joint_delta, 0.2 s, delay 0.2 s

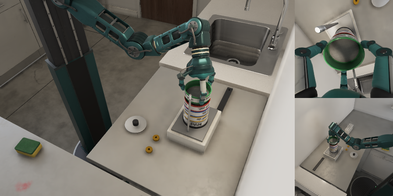R joints -26 50 74 -35 -100 -132, 604 187 240, 0 0 -100, -81 59 0, 96, tips 0 -57 153, 49 28 153, -48 28 153. Torso joints 812. Base. Camera 1045 -403 932, -56 43 -71, 66 75 -7

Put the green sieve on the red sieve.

R499493496501508507485t500508500i485493499m515493499 B500500500
